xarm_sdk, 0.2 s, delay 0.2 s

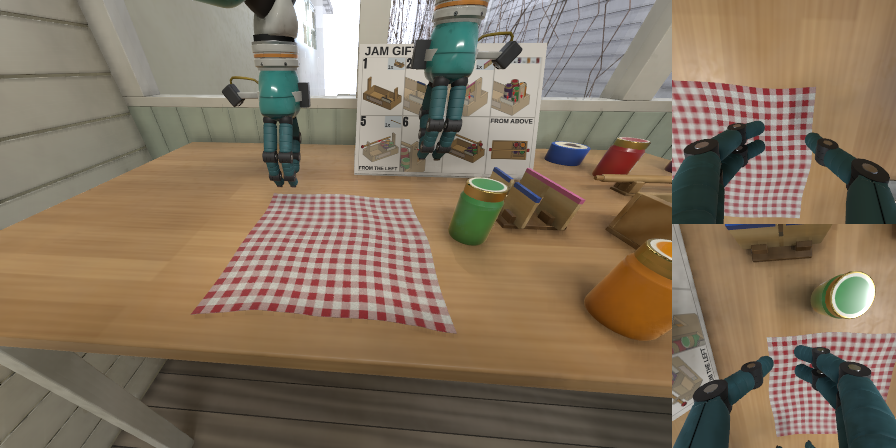R 575 -108 117, 0 0 -100, -100 0 0, 22, tips 0 -20 146, 12 19 147, -12 19 147. L 563 120 71, 0 0 -100, 100 0 0, 43, tips 0 32 146, 12 -29 147, -12 -28 147. Base. Head 5 35. Camera 196 8 221, 82 7 -57, 9 -100 0
right.set_servo_cartesian([574.6, -108.1, 116.9, 179.8, 0.1, -89.9])
right.set_gripper_position(149)
right.move_thumb(0.0, -20.1, 145.8)
right.move_index(11.5, 19.0, 146.9)
right.move_middle(-11.5, 19.1, 146.8)
left.set_servo_cartesian([563.4, 120.1, 70.7, -179.7, 0.1, 90.0])
left.set_gripper_position(293)
left.move_thumb(0.0, 31.9, 145.5)
left.move_index(11.5, -29.0, 146.7)
left.move_middle(-11.5, -28.3, 146.6)
base.move(0.0, 0.0, 0.0)
head.move(5.0, 35.0)

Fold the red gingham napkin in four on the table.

right.set_servo_cartesian([587.2, -79.9, 61.9, 180.1, 0.1, -89.9])
right.set_gripper_position(146)
right.move_thumb(0.0, -20.2, 146.0)
right.move_index(11.5, 18.7, 146.4)
right.move_middle(-11.5, 18.8, 146.3)
left.set_servo_cartesian([583.0, 145.4, 51.4, -179.8, -0.1, 90.1])
left.set_gripper_position(173)
left.move_thumb(0.0, 20.7, 145.5)
left.move_index(11.5, -21.2, 146.7)
left.move_middle(-11.5, -20.5, 146.6)
